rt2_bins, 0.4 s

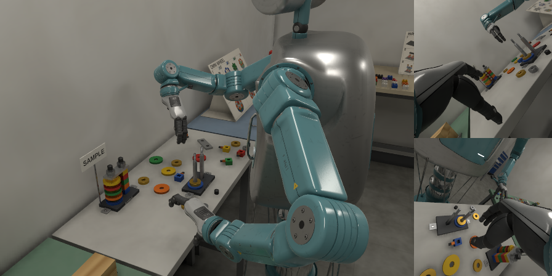R 419 -58 173, 0 0 -100, -59 81 0, 43, tips 15 18 125, 21 76 126, 4 76 125. L 274 250 82, 55 -33 -77, -66 40 -64, 96, tips 15 12 123, 21 -106 124, 4 -106 125. Base. Camera -36 970 710, 30 -85 -44, -94 -33 0

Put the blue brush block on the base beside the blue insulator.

0 134 128 119 128 128 184 144 128 128 128 128 128 128 128 128 128 128 128 128 128 128 128 0 128 128 128 128 128 128 128 128 128 128 128 128
